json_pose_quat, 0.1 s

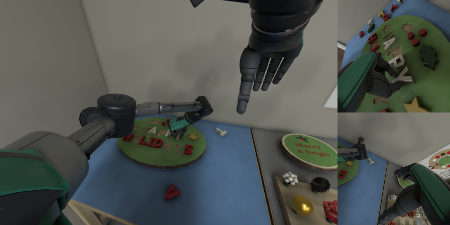R 426 67 381, 0 0 -100, 100 0 0, 96, tips 15 -12 123, 21 106 124, 4 106 125, -13 107 122, -28 104 102. L 568 321 37, 1 3 -100, 32 -95 -3, 1, tips 15 -34 124, 17 -55 125, 7 -45 63, -10 -43 56, -22 -42 51. Base. Head 33 29. Camera 113 50 521, 69 48 -55, 55 -84 -4
{"right": {"position": [0.426, 0.067, 0.381], "rotation": [0.000, -0.707, -0.707, 0.002], "gripper": 0.096, "thumb": [0.015, -0.012, 0.123], "index": [0.021, 0.106, 0.124], "middle": [0.004, 0.106, 0.125], "ring": [-0.013, 0.107, 0.122], "little": [-0.028, 0.104, 0.102]}, "left": {"position": [0.568, 0.321, 0.037], "rotation": [0.014, -0.987, -0.161, -0.007], "gripper": 0.001, "thumb": [0.015, -0.034, 0.124], "index": [0.017, -0.055, 0.125], "middle": [0.007, -0.045, 0.063], "ring": [-0.010, -0.043, 0.056], "little": [-0.022, -0.042, 0.051]}, "base": [0.000, 0.000, 0.000], "head": [0.580, 0.511]}

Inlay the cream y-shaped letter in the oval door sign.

{"right": {"position": [0.425, 0.067, 0.381]}, "left": {"position": [0.568, 0.321, 0.035], "gripper": 0.000, "index": [0.017, -0.054, 0.125], "ring": [-0.011, -0.043, 0.055]}}
